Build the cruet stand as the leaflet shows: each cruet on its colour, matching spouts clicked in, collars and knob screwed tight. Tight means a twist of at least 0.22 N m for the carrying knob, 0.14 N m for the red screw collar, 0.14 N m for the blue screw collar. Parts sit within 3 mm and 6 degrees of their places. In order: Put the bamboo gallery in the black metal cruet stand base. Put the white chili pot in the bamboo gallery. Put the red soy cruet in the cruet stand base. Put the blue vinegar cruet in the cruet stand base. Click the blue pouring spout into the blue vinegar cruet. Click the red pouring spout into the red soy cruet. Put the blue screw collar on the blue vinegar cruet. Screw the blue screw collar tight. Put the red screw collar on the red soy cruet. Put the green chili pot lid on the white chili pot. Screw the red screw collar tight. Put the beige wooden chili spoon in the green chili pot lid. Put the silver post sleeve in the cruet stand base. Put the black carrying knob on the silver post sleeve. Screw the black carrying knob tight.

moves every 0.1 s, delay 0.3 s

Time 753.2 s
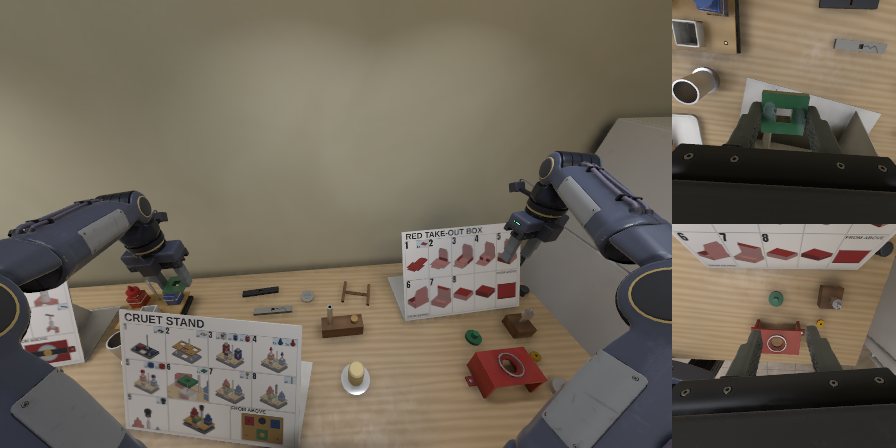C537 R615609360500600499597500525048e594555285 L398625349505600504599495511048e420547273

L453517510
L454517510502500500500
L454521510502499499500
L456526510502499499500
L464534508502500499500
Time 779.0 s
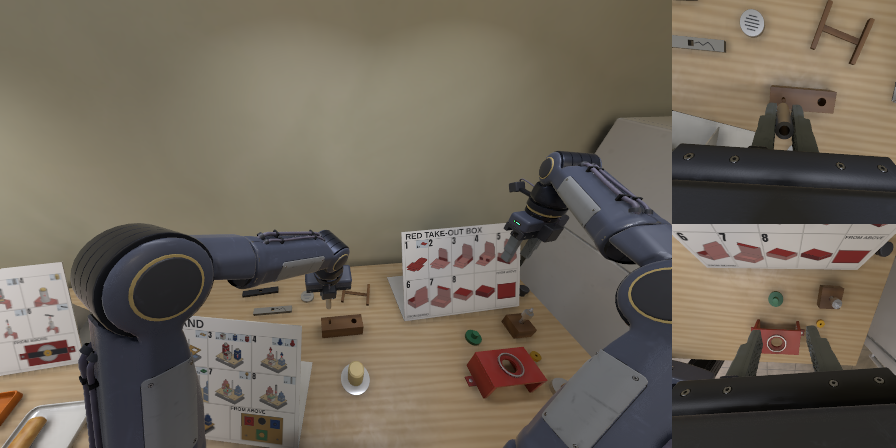C537 R614609360500600499597500525048e594555285 L496644356498597525599499511015e456546289

L455486506
L446493508499500501500
L445498508499500501500
L445500508498500501500
L445500509
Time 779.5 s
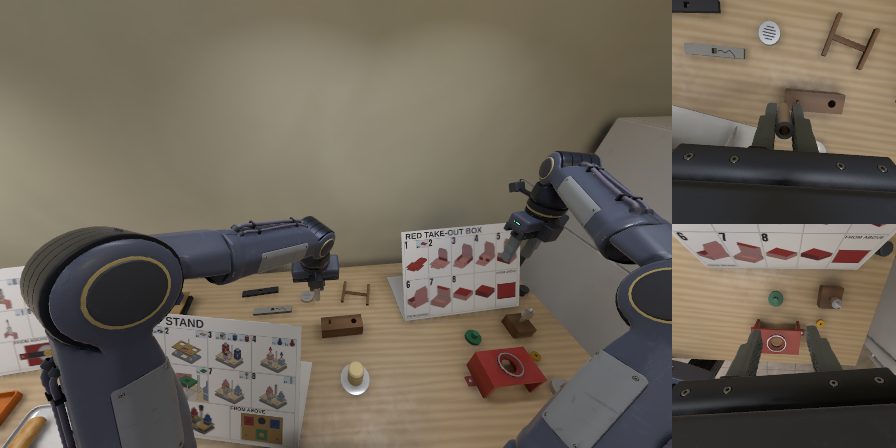C537 R614609360500600499597500525048e594555285 L485636358497597524599500511015e449544285

L443499510499499501500
L444499509
L445499508499500501500
L445499508499500502500
L444499508
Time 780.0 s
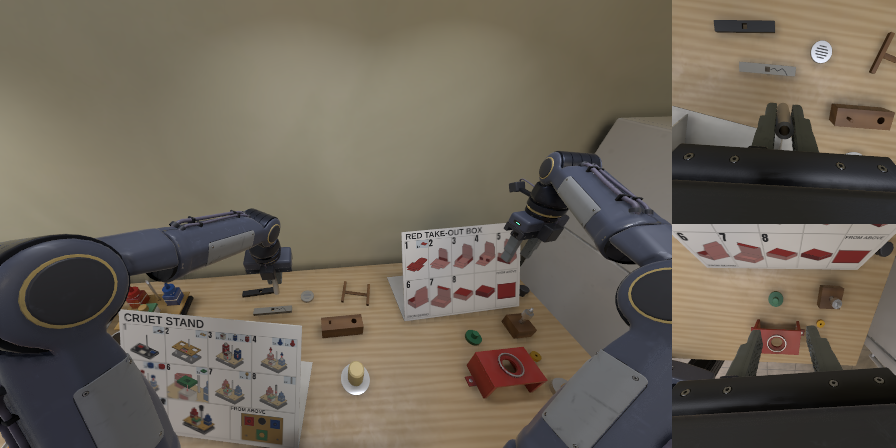C537 R615609360500600499597500525048e594555285 L453635364496598521599502511015e435545283

L445500508499500501500
L444500508499500501500
L445500509499500501500
L445500509
L444500509499500501500
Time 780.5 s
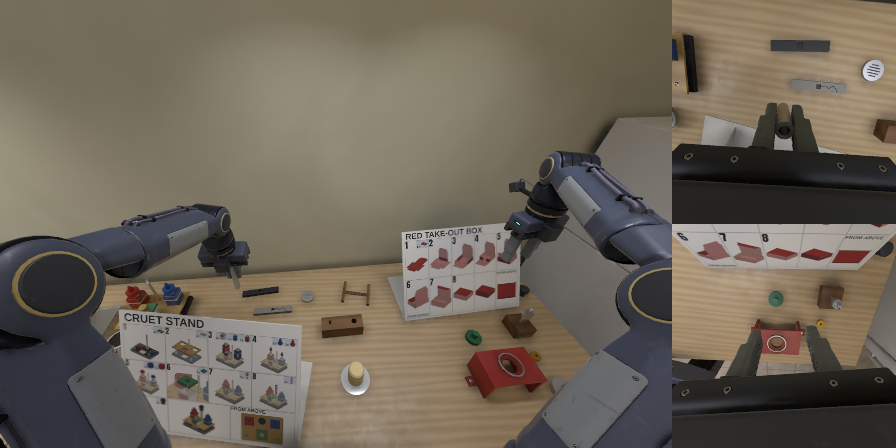C537 R615609360500600499597500525048e594555285 L426635368494598519599504511015e429548284

L443500508499500502500
L444499509
L444499509500500501500
L445499508499500501500
L444499508
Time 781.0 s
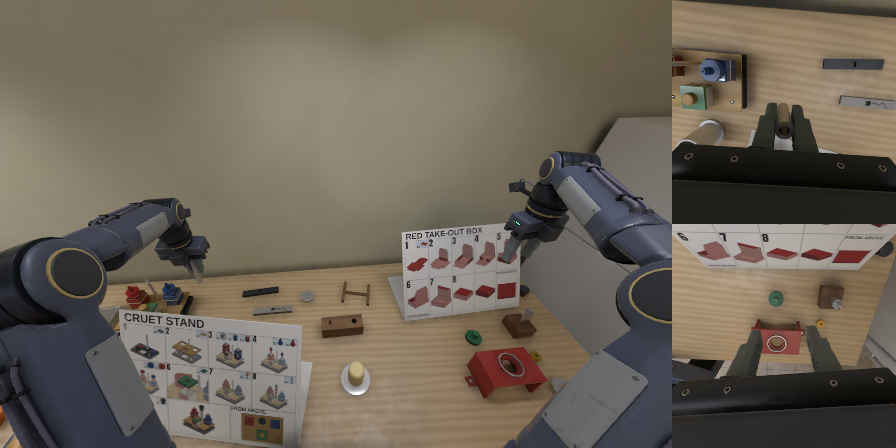C537 R615609360500600499597500525048e594555285 L395636373492598517599506511015e420555291

L445498509500500502500
L451499508500500502500
L458499507
L470502505500500501500
L484509502
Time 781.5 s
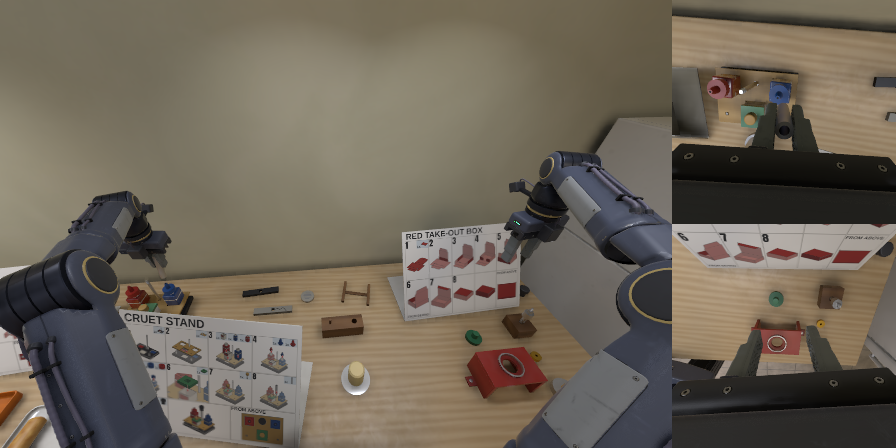C537 R615609360500600499597500525048e594555285 L365636378491598515599507510015e410570301

L495510500
hold
hold
hold
hold
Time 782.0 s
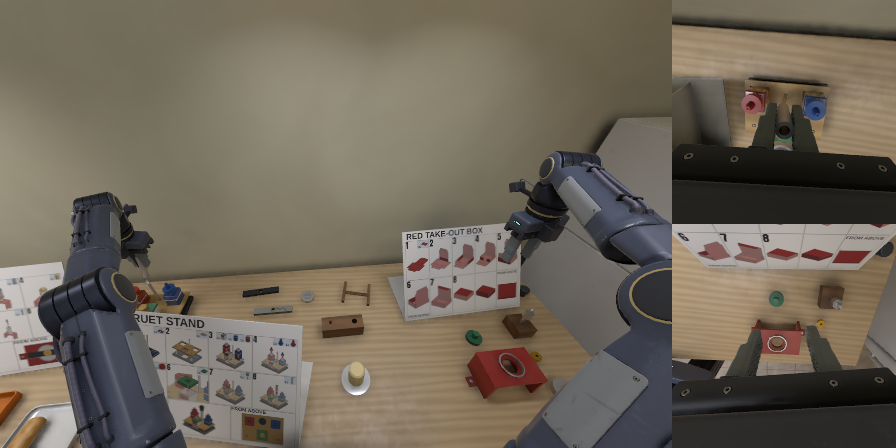C537 R615609360500600499597500525048e594555284 L351639380490598515599508510015e404585308

hold
hold
L502499498
hold
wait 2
L500503497499499500500
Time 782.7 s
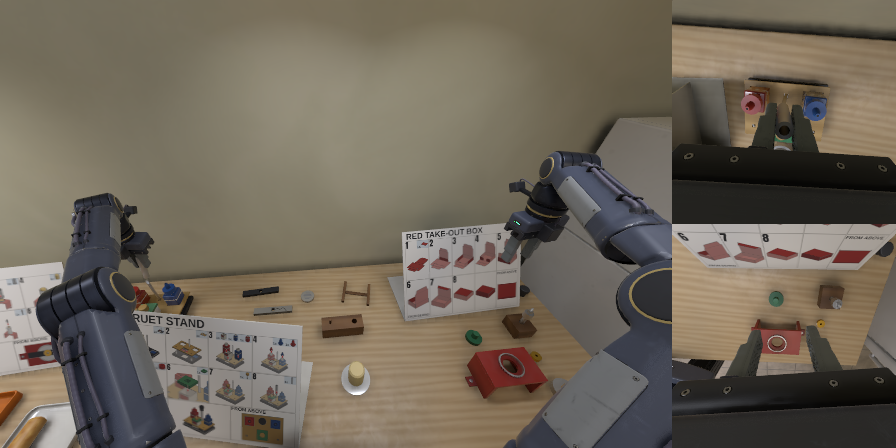C537 R615609360500600499597500525048e594555285 L352639380490598515599509510015e404584307

L500506495
L500506495
L500503497
L500502497
L499501496
L498501495
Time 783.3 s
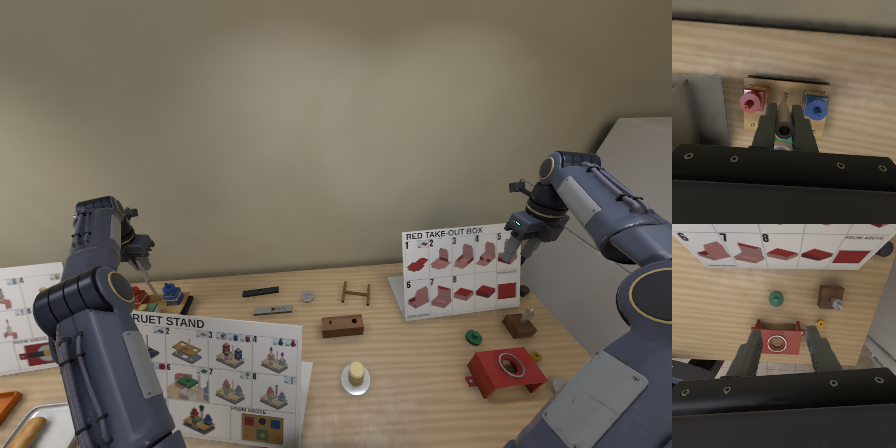C537 R615609360500600499597500525048e594555284 L351641379490599514599509511015e404584307

L497501495
L499500496
L499501497
L499502497502500498500
L499503496506500495500
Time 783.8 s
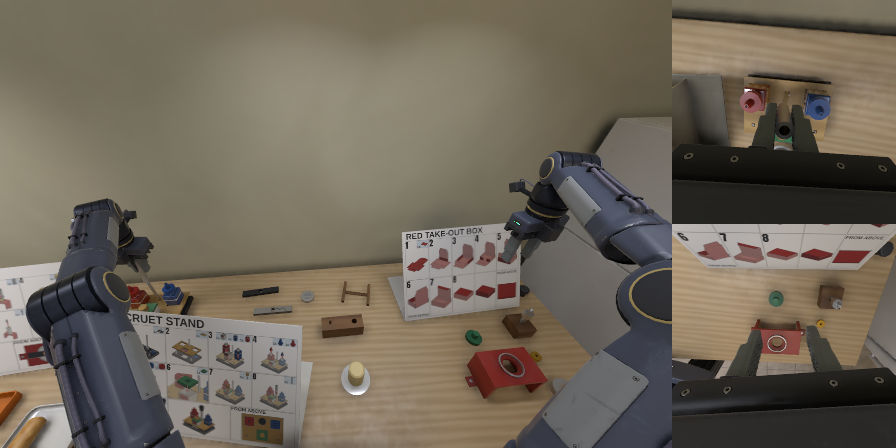C537 R615609360500600499597500525048e594555284 L351642378490598515599508511015e403583306

hold
hold
hold
L501500499500500500500
L502502500
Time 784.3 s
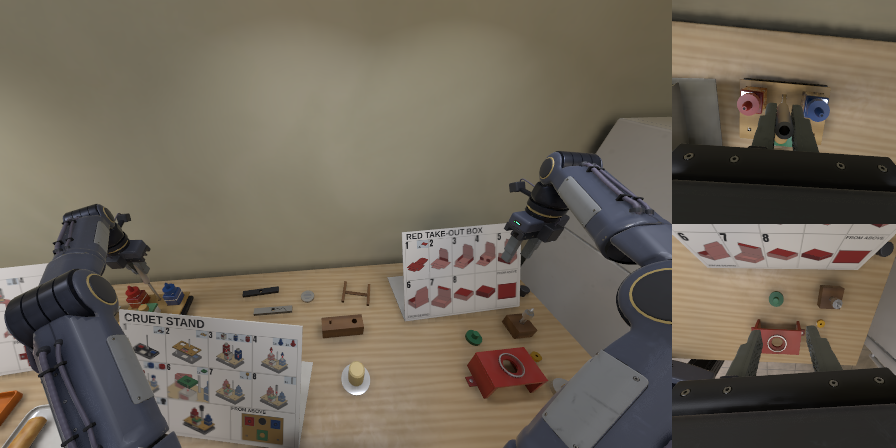C537 R615608360500600499597500525048e594555285 L351643378495598521599503511015e401581303

L502503500
L501504500
L500502498
L500500497
L499499496
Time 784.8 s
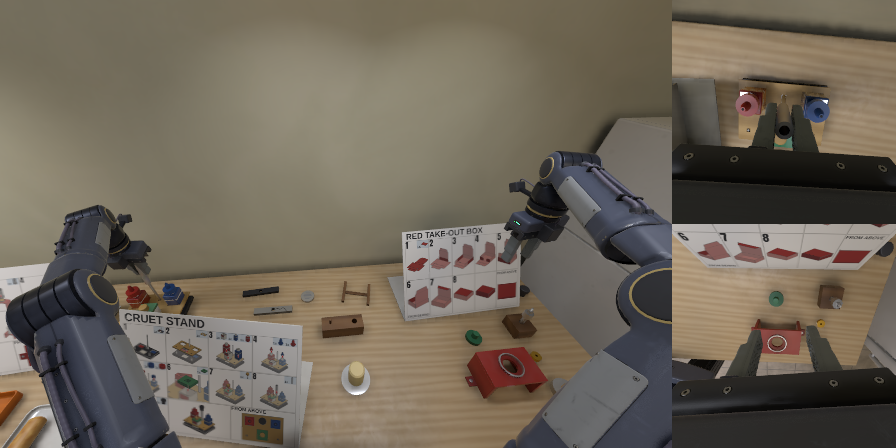C537 R615609360500600499597500525048e594555285 L351645378495598520599503511015e401581303

L498499495
L498500496
L499502497
L499503497501500499500
L500504497502500497500
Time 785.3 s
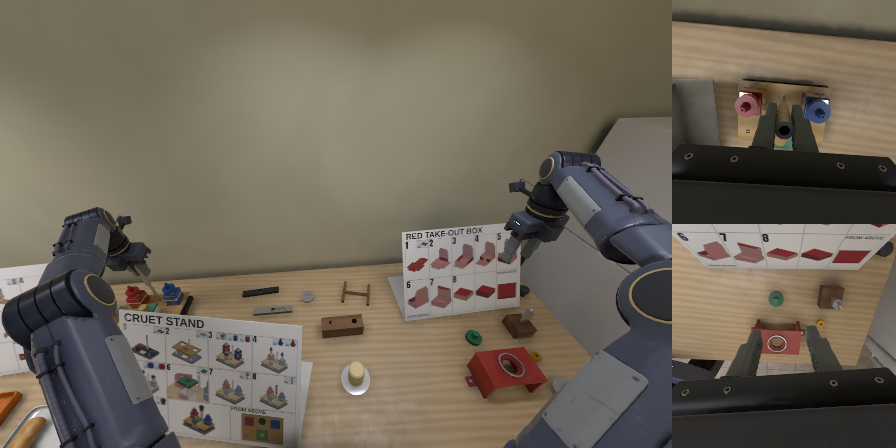C537 R615609360500600499597500525048e594555284 L350645377495598522599502511015e401581302

L500502497502499498500
hold
hold
L500507498
L500517499
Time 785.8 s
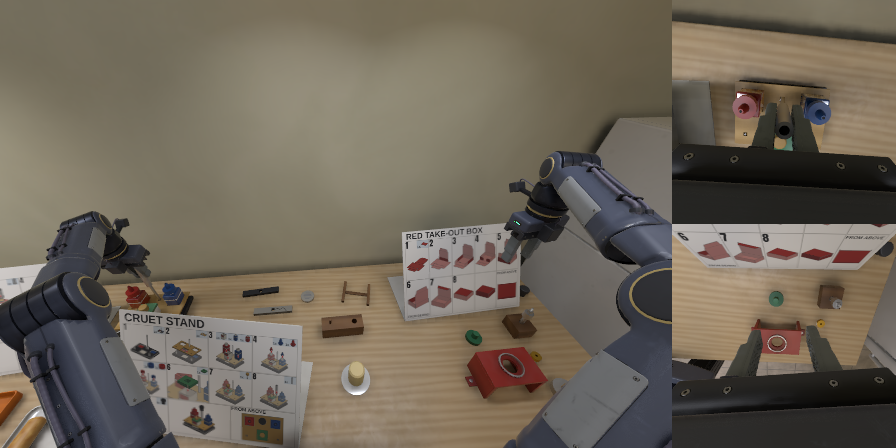C537 R615609360500600499597500525048e594555285 L350647377498597524599499512015e400580301

L500526498
L500529498
L500529498
L500524498
L500518498
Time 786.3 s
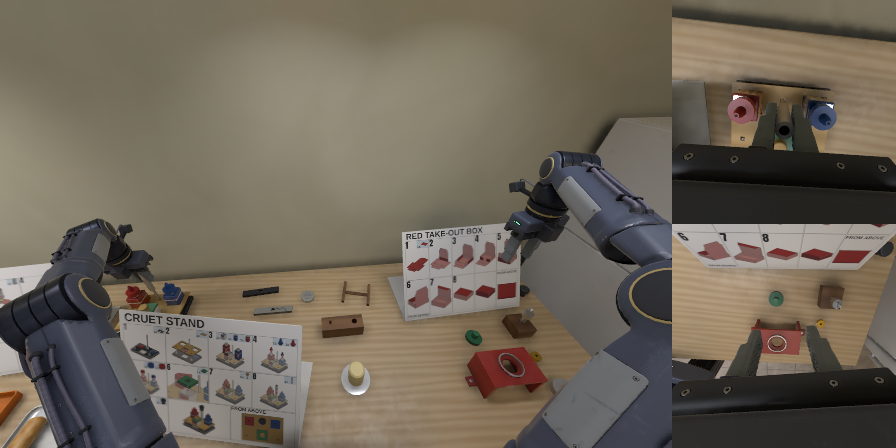C537 R615609360500600499597500525048e594555285 L350656377498597524599499512015e398583302

L500511498
L500505498
hold
hold
L500502498499501500515
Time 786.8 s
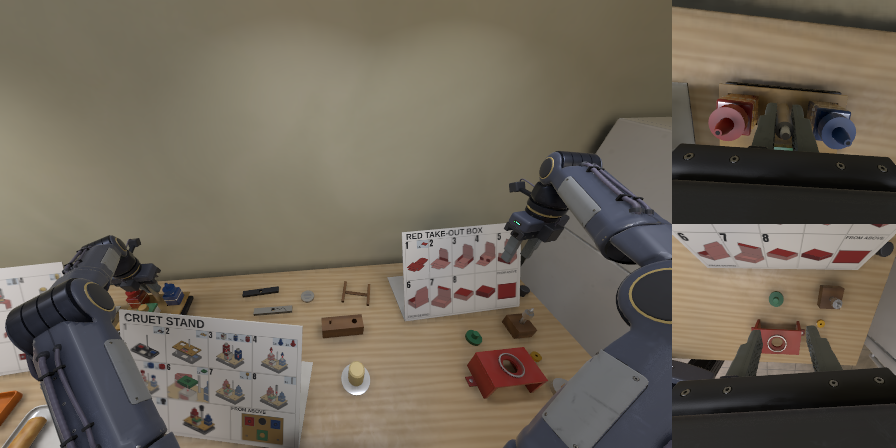C537 R615609360500600499597500525048e594555285 L350666377498597525599499512015e397586303

hold
hold
hold
L501497499
L501487499
L501476499
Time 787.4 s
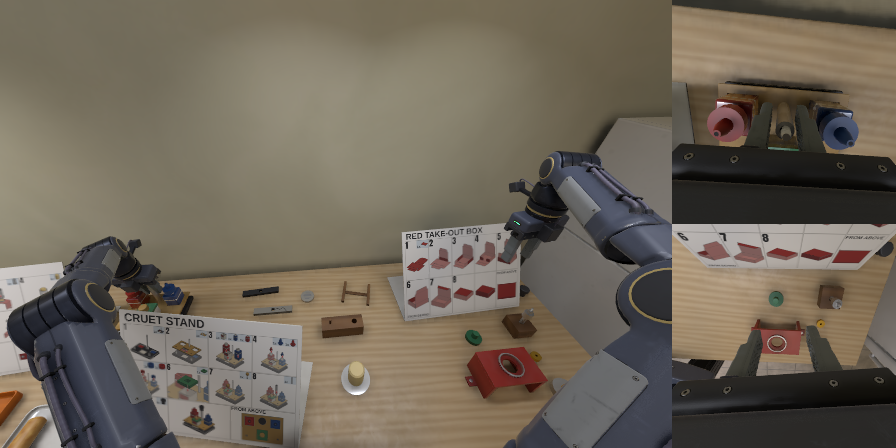C537 R615609360500600499597500525048e594555285 L350667377498597524599499511030e397587303

L500463500
L501454499
L506450493
L511451486
L516453480
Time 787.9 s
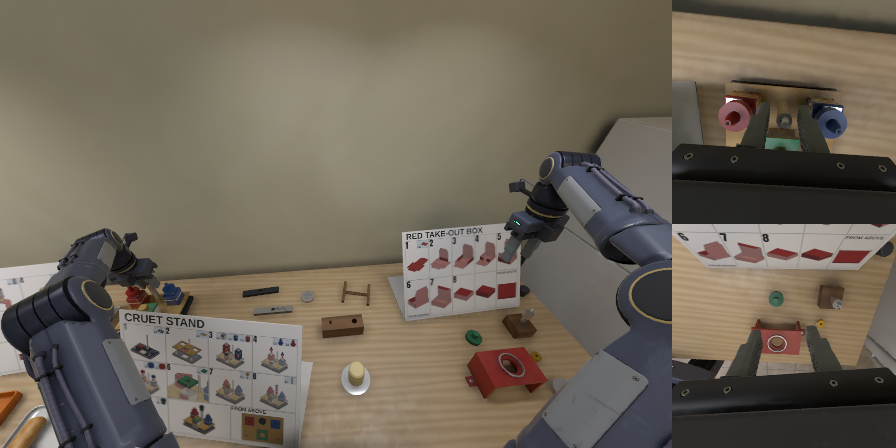C537 R615609360500600499597500525048e594555285 L350658377498597524599500511030e398584302

L519457478
L520458476
L520458476
L519458476
L519460477
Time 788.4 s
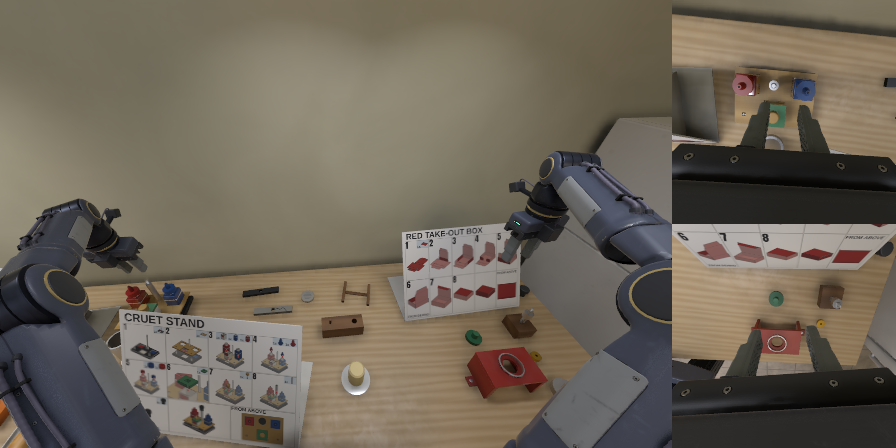C537 R615609360500600499597500525048e594555285 L356632370497597524599500511030e404567292

L516468482
L511478487
L506488493
hold
hold
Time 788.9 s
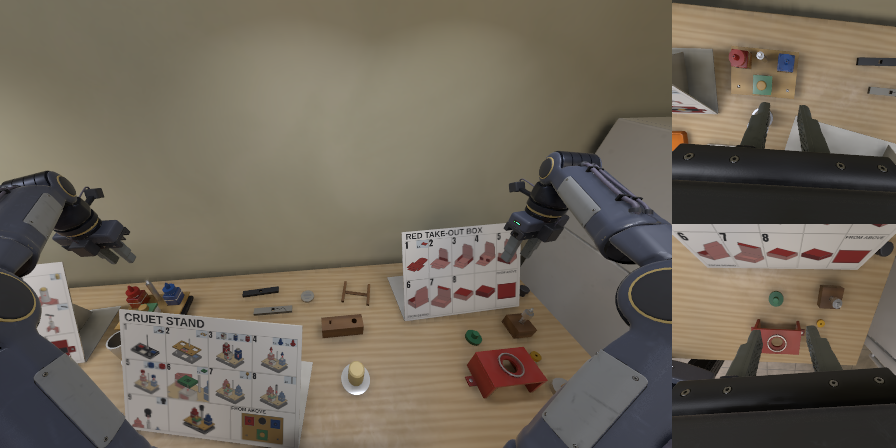C537 R615609360500600499597500525048e594555285 L366611358497597524599500511030e412553279

hold
hold
hold
B500497501
B499489502
B497478503
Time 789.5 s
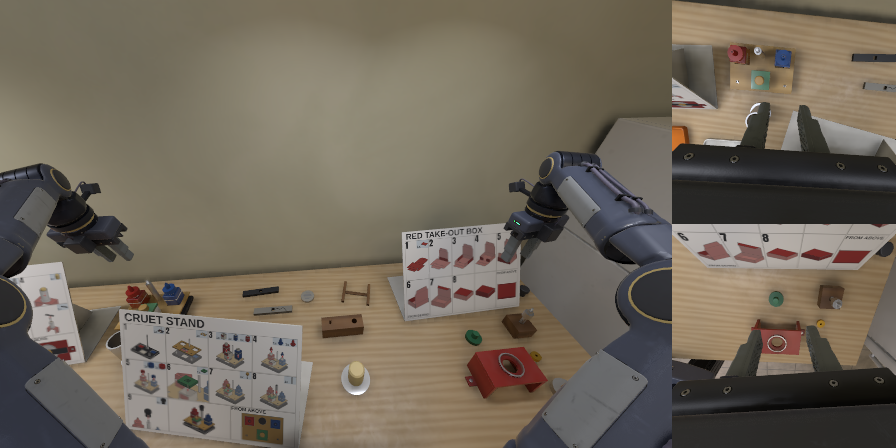C537 R615609360500600499597500525048e594555285 L368608357498597524599500511030e413552277

B495467505
B494457507
B493449509
B493443510
B492437511
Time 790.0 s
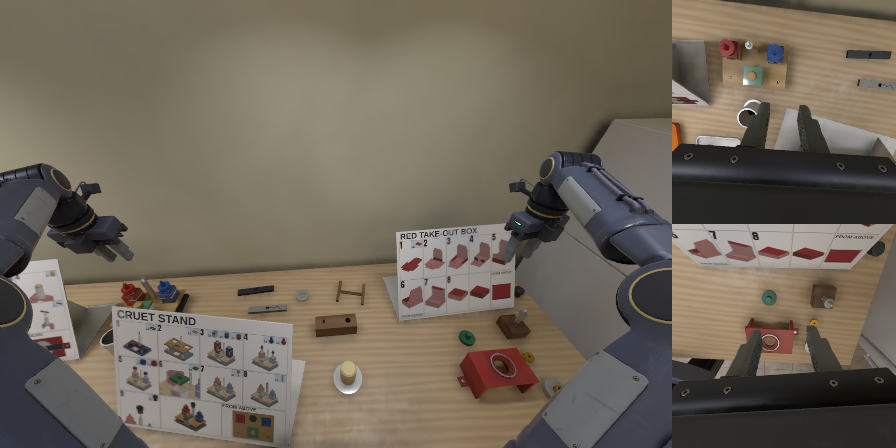C537 R615608360500600499597500525048e595555285 L368608357498597524599499511030e414552277

B492436511
B491435511
B492437511
B493443510
B493448509
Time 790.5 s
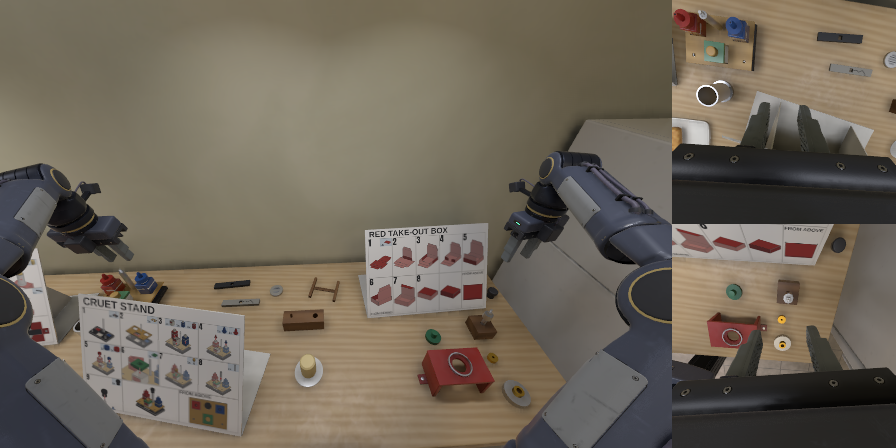C537 R615609360500600499597500525048e594555285 L368608357498597524599499511030e413552277

B494457507
B496467505
B497479503
B498489502
hold
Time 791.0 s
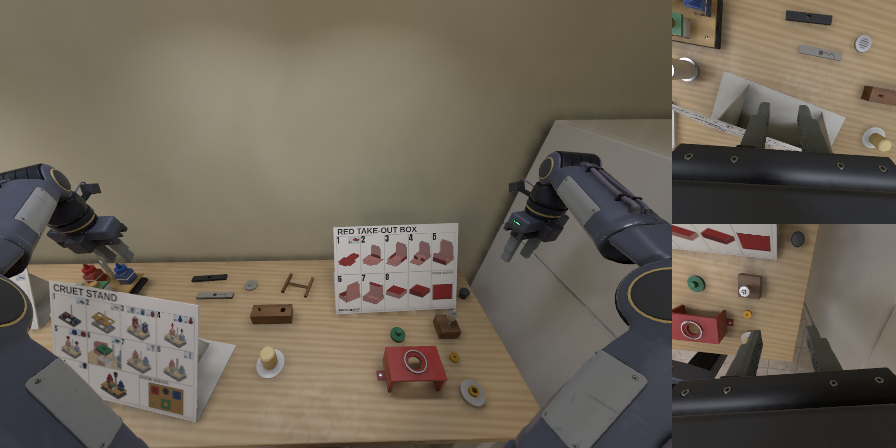C537 R614609360500600499597501525048e593555285 L368608357497597524599500511030e412552277

hold
hold
hold
R501508505501497501500
R499517513502492501500
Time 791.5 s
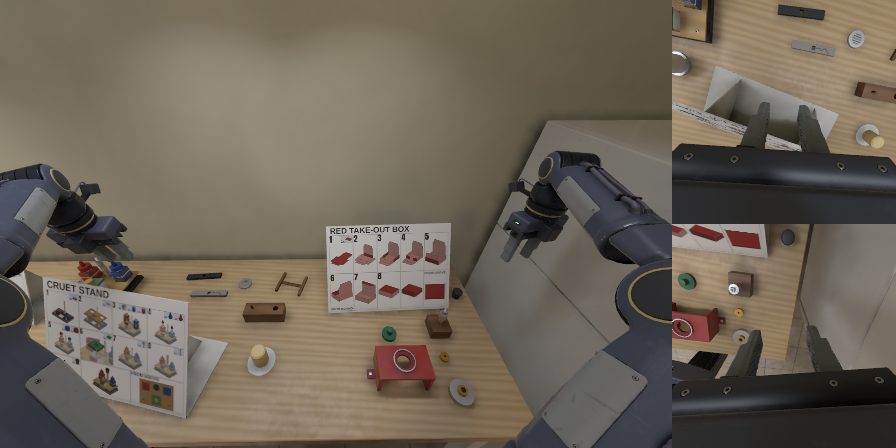C537 R614608360500600499597500525048e594555285 L368608357498597524599500511030e413552277

R499527522503488501500
R499534528504485502500
R499538529504484502500
R498539529504483502500
R498539527505483502500
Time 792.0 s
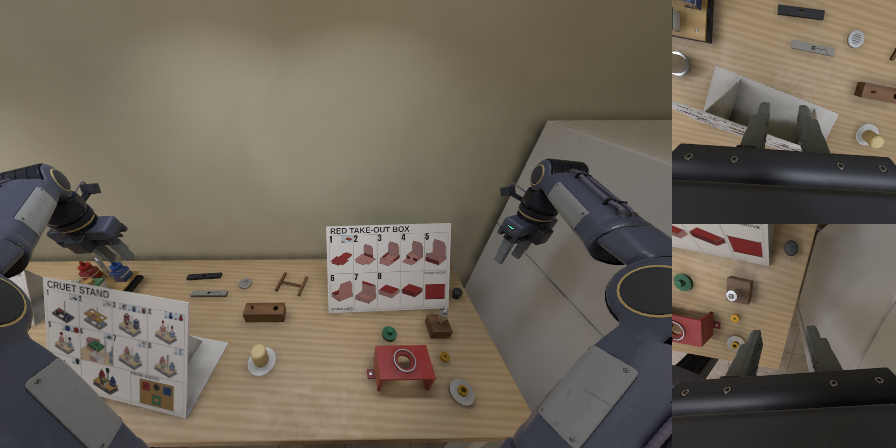C537 R614618368498600502593501538048e597561292 L368608357498597524599500511030e413552277

R498542525505483502500
R498542521504483502500
R497544518504483503500
R498544514504483503500
R498544510504483503500
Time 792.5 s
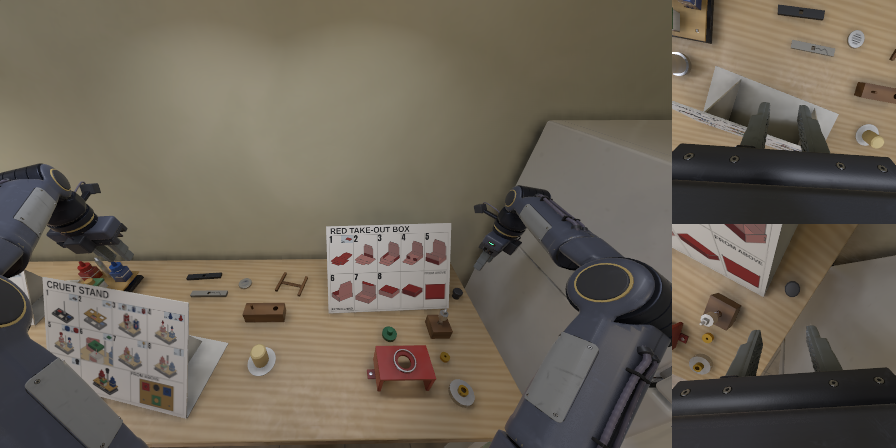C537 R613638382493599507578501562048e600571301 L368608357498597524599500511030e413552277

R498547506504484503500
R498545502503486503500
R499537500502491502500
R500527499
R500514499
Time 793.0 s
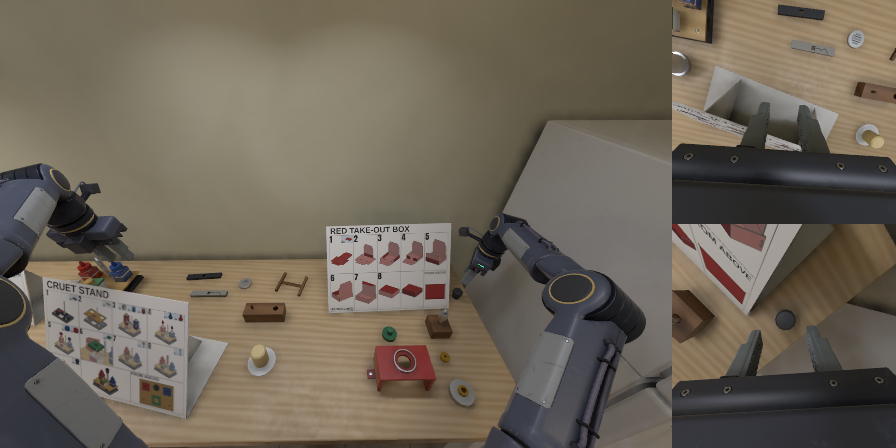C537 R611665389483598510552500586048e605589309 L368608357498597524599500511030e412552277

hold
hold
hold
R499509499
R499518499500500499500
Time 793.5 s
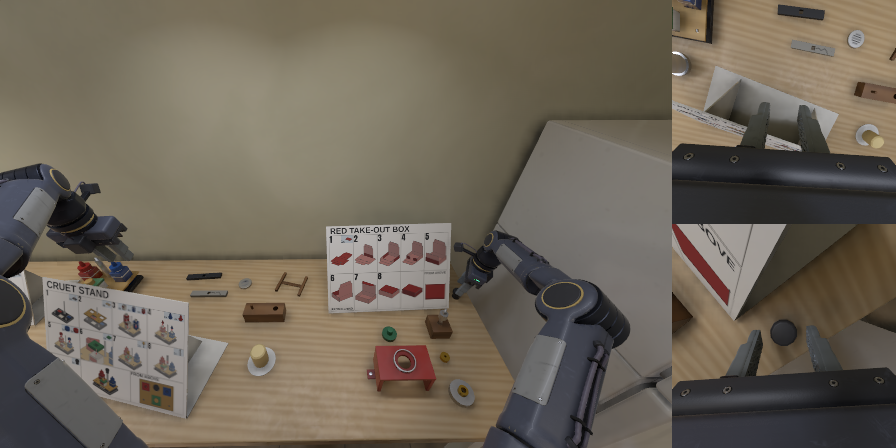C537 R611675390481598510547500588048e606593310 L368608357498597524599500511030e413552277

R500520498
R500514499
R500508498
hold
R500499499
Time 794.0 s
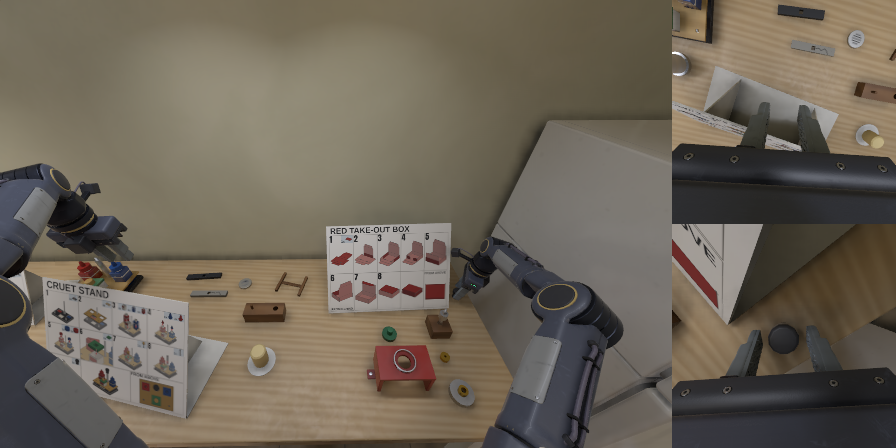C537 R611683390482598510547500588048e607597312 L368608357498597524599500511030e412552277

R500499499500500500460
R500499499500500500460
R500499499500500500460
hold
R500499499500500500466
hold
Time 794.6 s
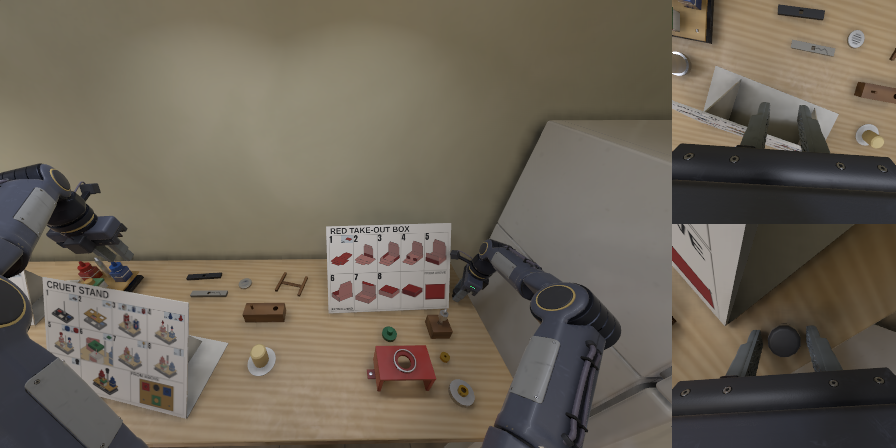C537 R611684389482598510547500588041e607597312 L368608357498597524599500511030e413552277

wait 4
R499488499e501497498 L512500496499500500500
R499475499500501500500 L526500493
R500462499500506500500 L541500491498501500500
R499453498500510500500 L550501489497502500500
R497447494500513500500 L555503487496502499500
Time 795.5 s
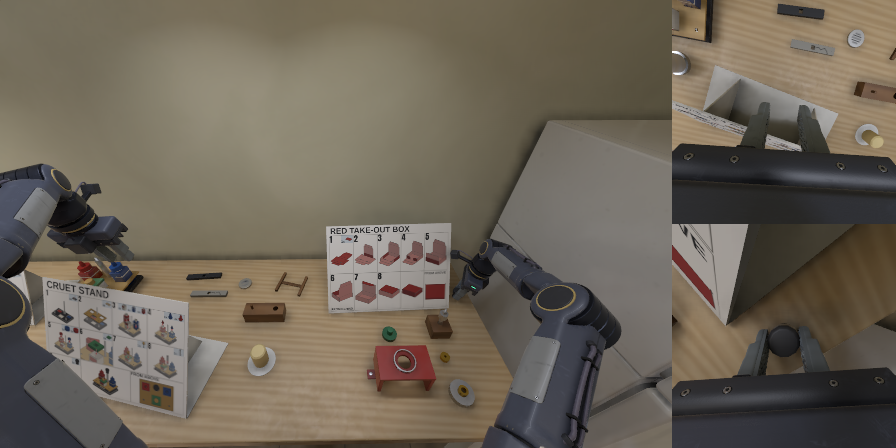C537 R611682389482598510547500588032e607597311 L370608356498597523599500512030e413551276

R496450487500515500500 L553504485496501499500
R493453480500516500500 L554507485496501499500
R489459472500516500500 L553510484496502500500
R485466465500516501500 L553513483496502500500
R484476459500515501500 L549515482497501499500
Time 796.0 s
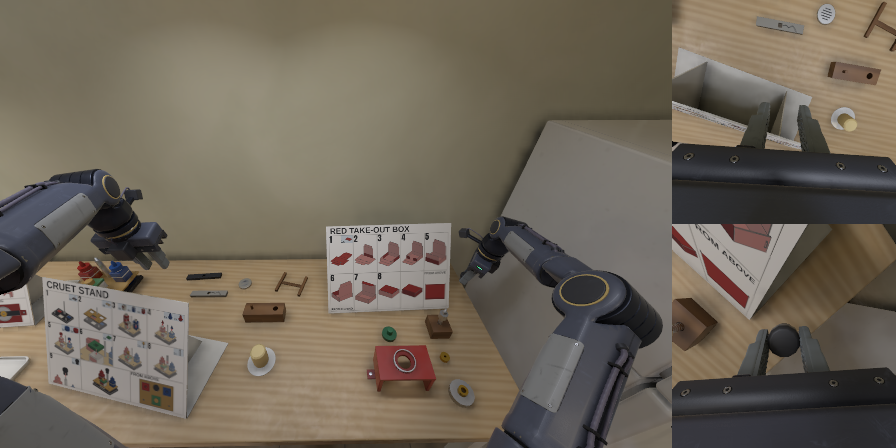C537 R610658387485598514563499577032e605580304 L396610351499598518600500509030e420544266

R482483454500515500500 L550518481497501499500
R481490451499514500500 L549521479496502499500
R480494451499513501500 L548523480496502499500
R479496451499512501500 L546526480496501499500
R479496452500512500500 L545527479497501499500
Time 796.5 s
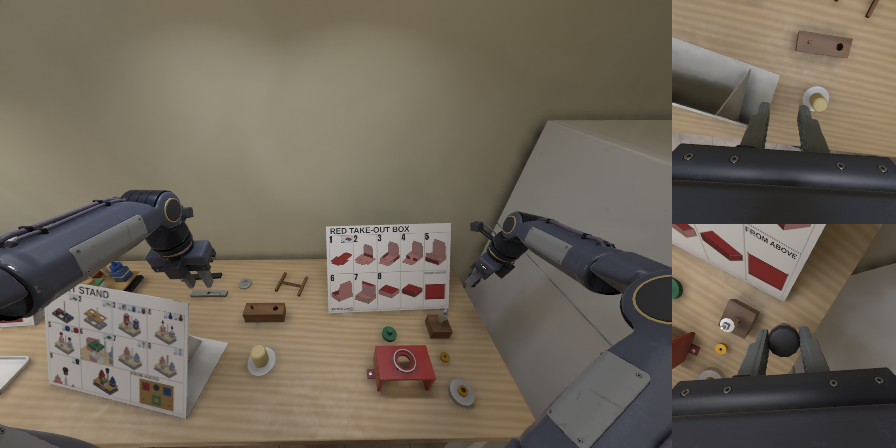C537 R602642366490598518585499553032e598555280 L427619342499599511600500506030e423542259

R480496452500512500500 L544527478497502499500
R480496451500512500500 L545528478496502500500
R480497451499512500500 L543526480496501500500
R480497451499512500500 L535522483497501499500
R482497455500511500500 L524515487
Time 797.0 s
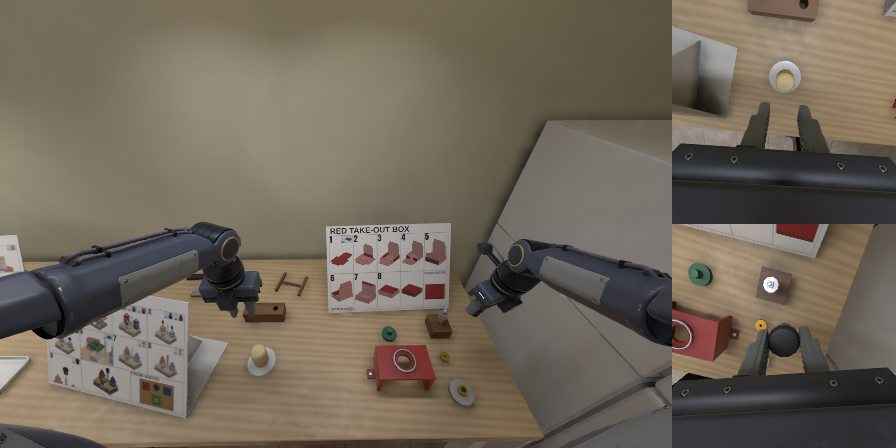C537 R591640340494598520595499532032e585543258 L452633331500600504600500504030e426542264

R484497462500510501500 L513508492
R489497474499507501500e479498478 L504502497
R494498487
hold
hold
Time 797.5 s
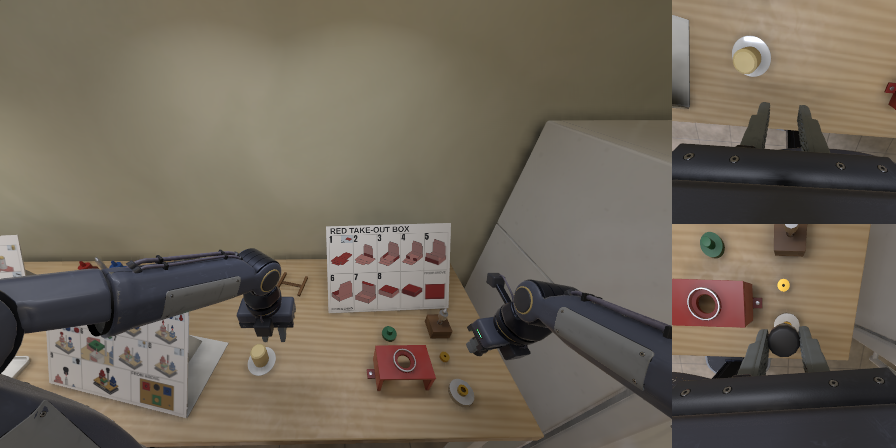C537 R583639318498598521599499512032e573539240 L466642325500600501600500502030e429542270

hold
hold
hold
L499499499
L499500500
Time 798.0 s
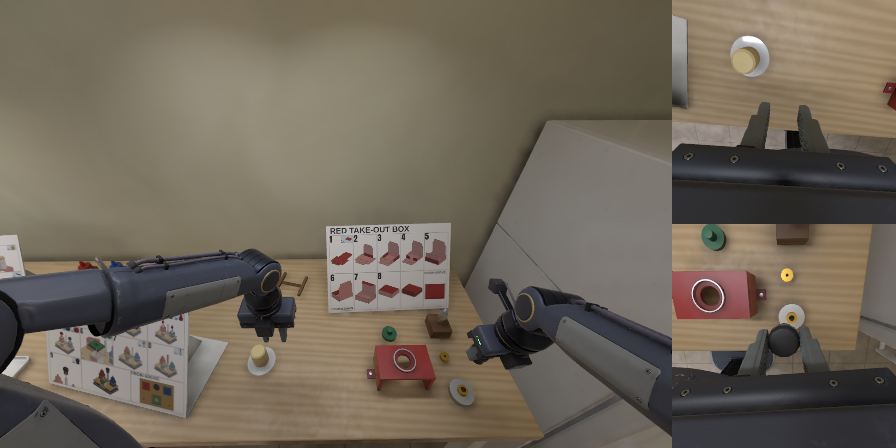C537 R581638315498598520600500510032e570539237 L466642325501600501600499502030e428542270

L499500500
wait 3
B498503500
B493507500
B488513500
B483519500
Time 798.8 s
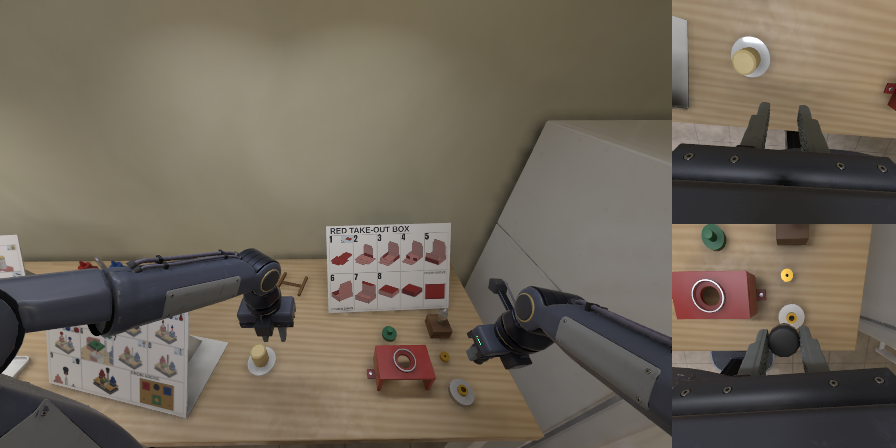C537 R581638315498598520600500510032e570539237 L466642325501600501600499502030e428542269

B479524499
B475528499
B470533499
B466538499
B463541499
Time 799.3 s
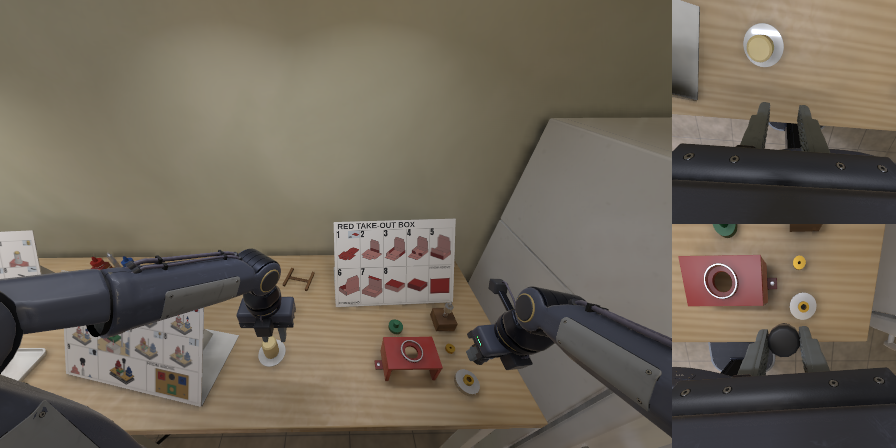C537 R581638314498598520600500510032e570539237 L466642325501600501600499502030e428542269

B460544499
B457547499
B456549499
B455551499
B453553499
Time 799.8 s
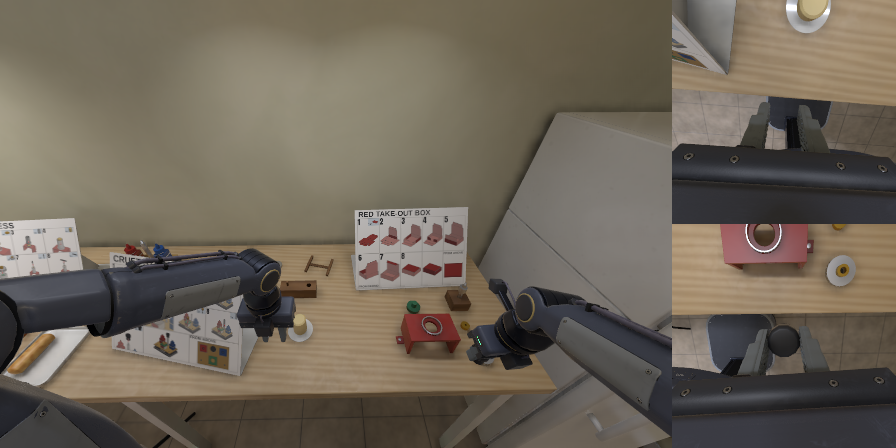C537 R581638314498598520600500510032e570539237 L466642325501600501600499502030e428542269

B452553499
L499499498 B452553499
B453552499
B454552499
B455551499
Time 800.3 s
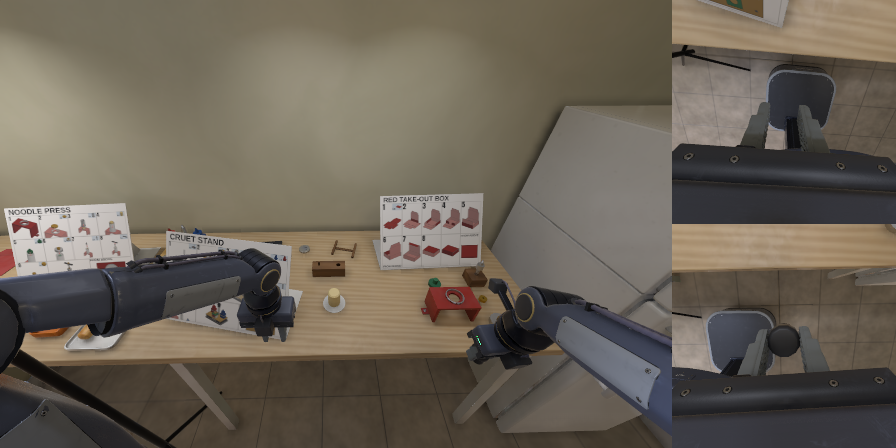C537 R581638315498598520600500510032e570539237 L466642325501600501600499502030e428542270

B456549499
B458545499
B462542499
B466539499
B469535499
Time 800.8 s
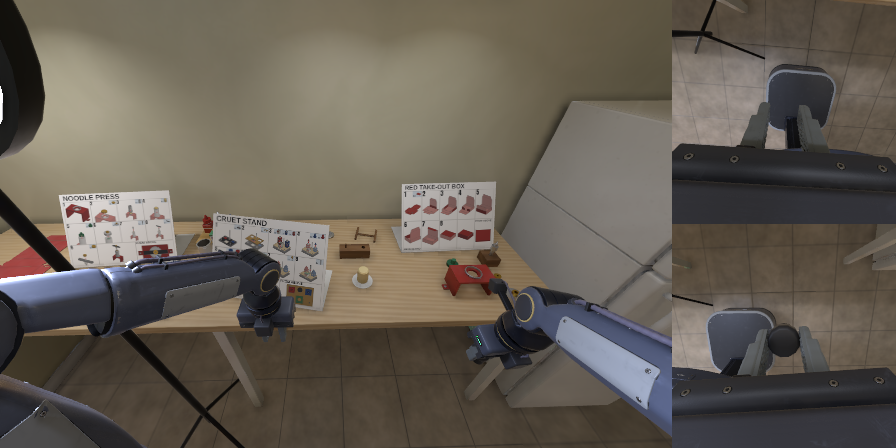C537 R581638315499598520600499510032e568539235 L466642325501600501600499502030e427542268

B473530499
B477525499
B481520499
B487515500
B491510500
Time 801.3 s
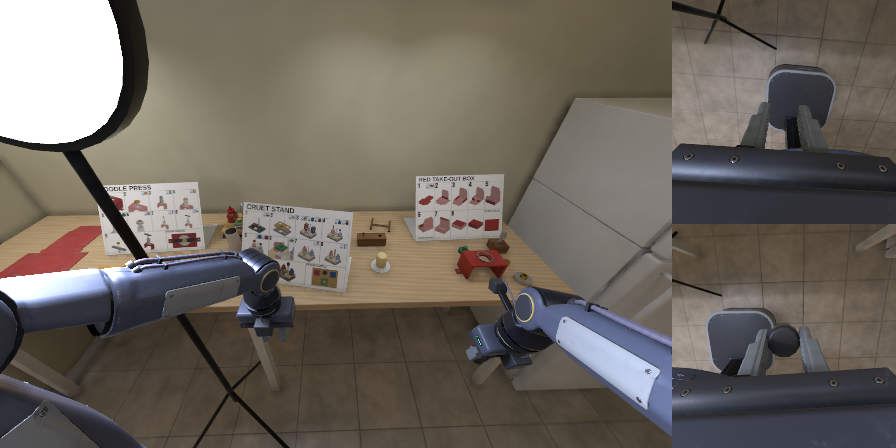C537 R581638315499598520600499510032e571539238 L466642325501600501600499502030e429542270

B496505500
B499503500
B500505500
B500510500
B501515500
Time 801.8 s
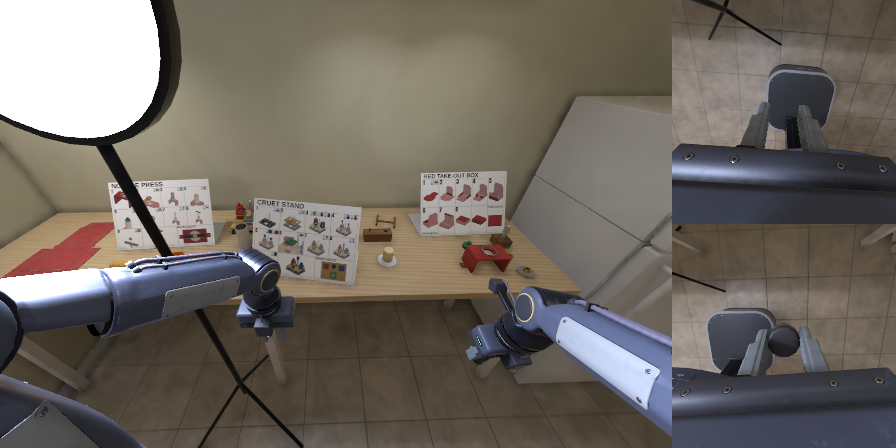C537 R581638315499598520600499510032e570539238 L466642325501600501600499502030e428542270

B501520499
B500524499
B500528499
B501533499
B501537499
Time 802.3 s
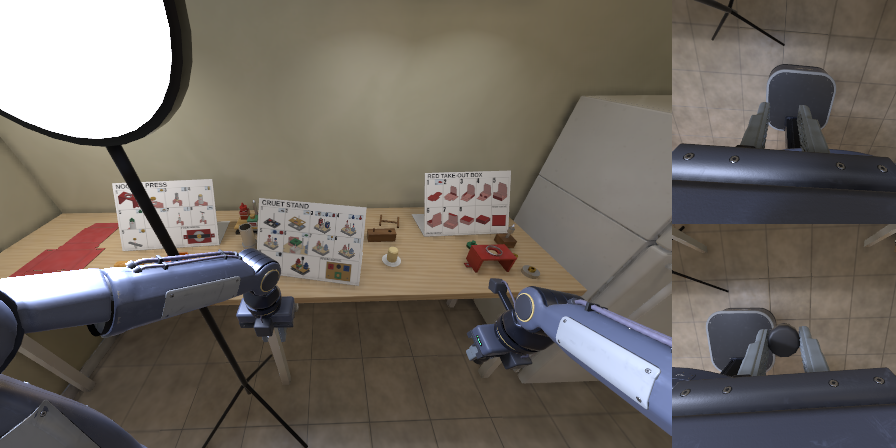C537 R581638315498598520600500510032e569539237 L466642325501600501600499502030e427542269

B500541499
B500545499
B501549499
B501552499
B501555498
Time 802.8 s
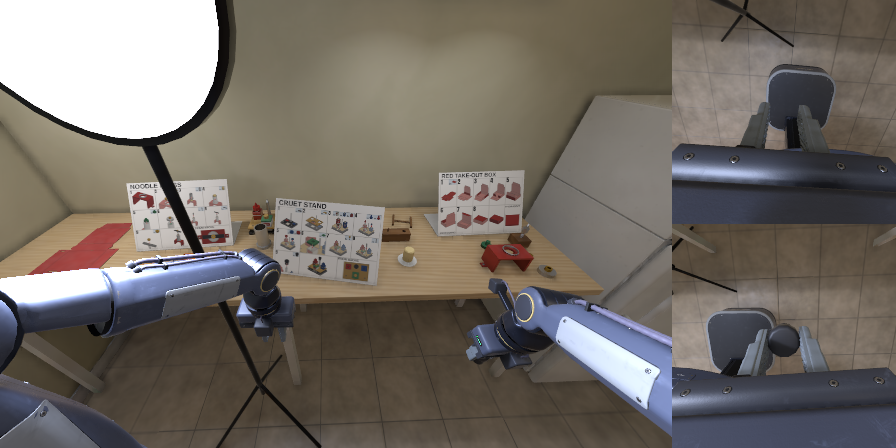C537 R581638315498598520600500510032e570539237 L466642325501600501600499502030e428542269

B501559498
B501562498
B501564499
B501566499
B501570498
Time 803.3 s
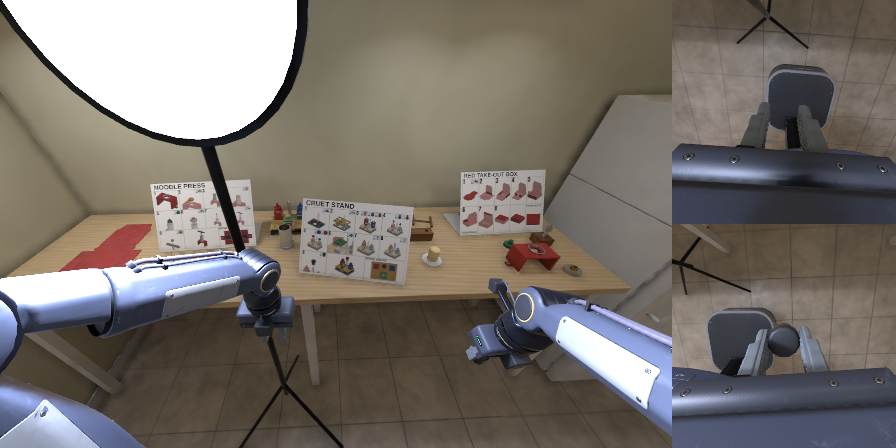C537 R581638315498598520599500510032e570539237 L465642325501600501600499502030e428542270

B501571498
B501572498
B501574498
B501573498
B501576498
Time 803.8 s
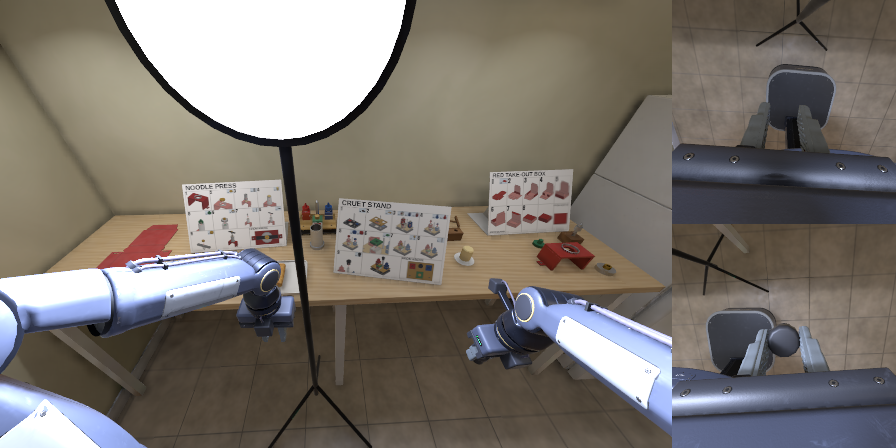C537 R581638315498598520600500510032e571539237 L466642325501600501600499502030e429542270

B501576498
B501574498
B501574498
B501574498
B501574498
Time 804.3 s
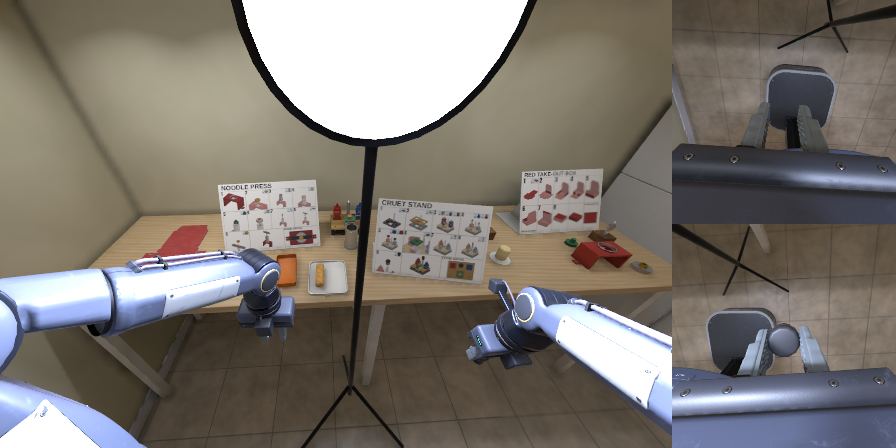C537 R581638315499598520600499510032e567539237 L466642325501600501600499502030e425542270

B502574498
B502571498
B501570498
B501567498
B501566498
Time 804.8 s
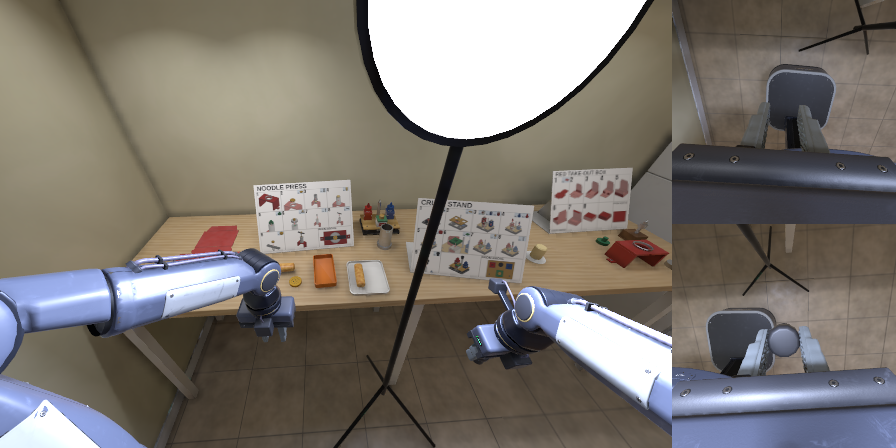C537 R581638315498598520600499510032e571539238 L466642325501600501600499502030e429542270

B501563498
B501560499
B501558499
B500554499
B500549499
